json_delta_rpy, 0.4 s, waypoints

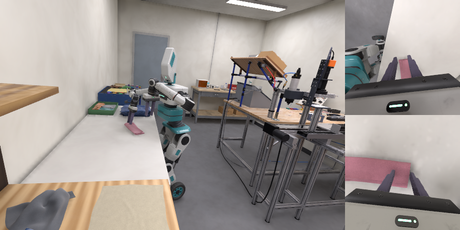R 427 -108 853, 22 7 -97, 0 -100 -7, 54. L 393 258 1048, 3 -14 -99, 99 11 1, 36. Base. Camera 953 1465 1455, -52 -80 -29, -85 52 9

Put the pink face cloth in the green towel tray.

{"right": {"position": {"x": -0.8, "y": -1.0, "z": -7.6}, "rotation": {"roll": 0.0, "pitch": 0.0, "yaw": 0.3}}, "base": {"forward": -0.2, "left": 0.0, "turn_left": 0.0}}
